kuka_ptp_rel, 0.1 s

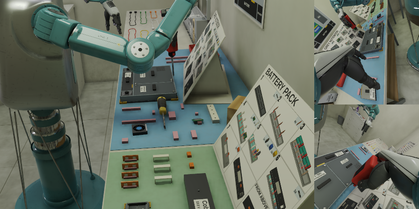R joints 74 33 -35 85 95 -97 -40, 526 -158 213, -6 11 -99, 7 99 10, 35, tips 12 13 124, 22 63 125, 4 65 125. L joints 64 82 -47 125 108 -65 -30, 396 274 170, 1 0 -100, -37 93 0, 62, tips 15 5 125, 15 -99 126, 6 -43 74. Torso joints 249. Base. Camera 31 -1435 624, 28 85 -45, 94 -34 -5

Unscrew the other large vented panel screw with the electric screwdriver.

R: PTP_REL {A1 -1.58, A2 3.08, A3 1.73, A4 1.20, A5 1.66, A6 -1.08, A7 -1.38}
R: GRIP(20.6)
R: SET_thumb({thumb_x 1.4, thumb_y -0.8, thumb_z -0.2})
L: PTP_REL {A1 -0.05, A2 0.13, A3 0.00, A4 0.03, A5 0.09, A6 0.08, A7 -0.10}
